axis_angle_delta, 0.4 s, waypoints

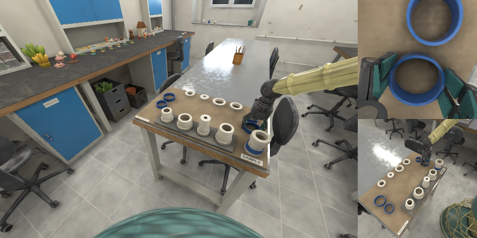R 637 -391 894, 0 0 -100, -46 -89 0, 77. Base. Camera 134 0 1401, 74 1 -67, 2 -100 0

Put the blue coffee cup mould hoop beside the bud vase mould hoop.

position: 0.0 0.0 0.0; rotation: 0.13 -0.13 0.98 0.5; gripper: 9.2
base: 0.0 0.0 0.0
